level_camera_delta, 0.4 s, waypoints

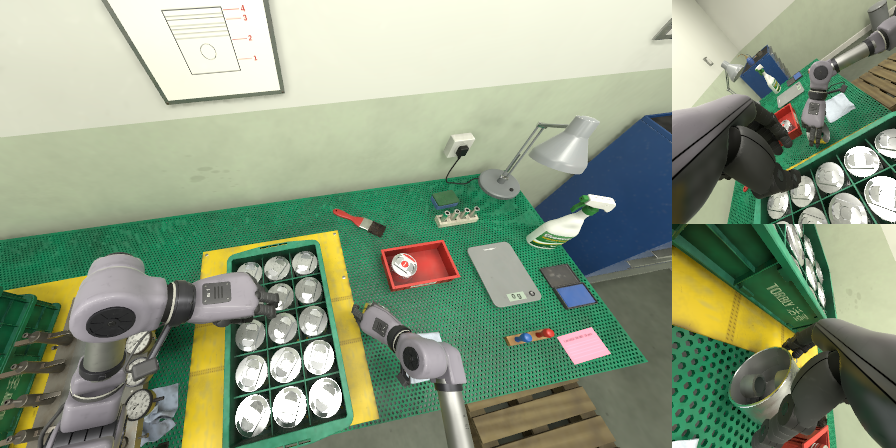R 117 769 148, 18 87 46, -93 0 36, 96, tips 15 -12 123, 26 106 124, 5 107 125, -11 40 66, -27 38 59. L -151 496 101, 17 98 5, -95 18 -26, 28, tips 15 -26 125, 22 -69 125, 5 -68 125, -11 -40 66, -27 -38 59. Base. Head 0 58. Camera 829, 0 85 53, 100 0 0

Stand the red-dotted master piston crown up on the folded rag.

R505495510451499518500t500500500i500500500m500500499r500500500l500500499 L500500500500500500499t500500500i500500500m500500500r500500499l500500500 B500500500 E501500
